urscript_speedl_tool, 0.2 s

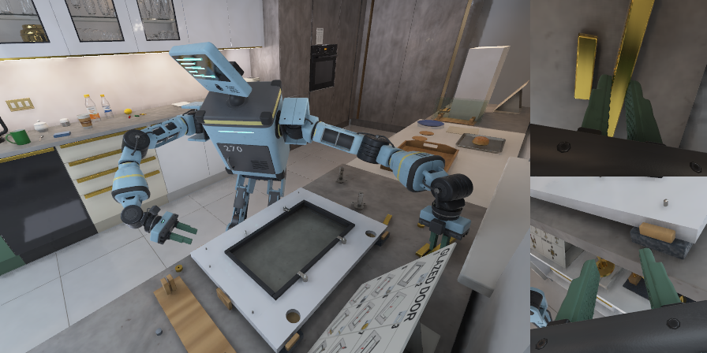R -293 571 645, 92 38 -10, -10 0 -99, 40. L 506 567 542, 6 99 -8, 53 -10 -84, 15. Base. Camera 610, -2 47 88, 100 5 0

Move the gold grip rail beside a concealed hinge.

speedl(in_tool([0.000, 0.000, 0.000, 0.00, 0.00, 0.00]), a=5) # right
rq_move(162) # right
speedl(in_tool([-0.034, -0.007, -0.001, 0.17, -0.02, 0.46]), a=5) # left
rq_move(255) # left
set_base([0.000, 0.000, 0.00])
